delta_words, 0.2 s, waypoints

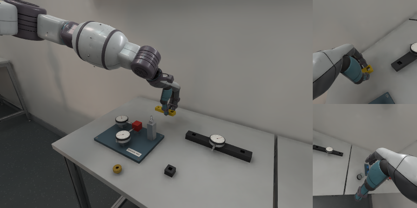R 247 142 155, 0 100 0, 81 0 59, 119, tips 21 -13 152, 30 130 154, 6 130 155. L 57 350 642, 1 100 0, -62 1 -78, 20, tips 22 -37 153, 29 -77 154, 6 -78 154. Camera 439, 0 45 89, 100 0 0

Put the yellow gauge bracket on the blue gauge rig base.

R right 0 tipaway 0i500500500m500500500 L left 30 up 31 near 33 ccw 2 tipleft 1 close 15t503471490i500519493m501510496
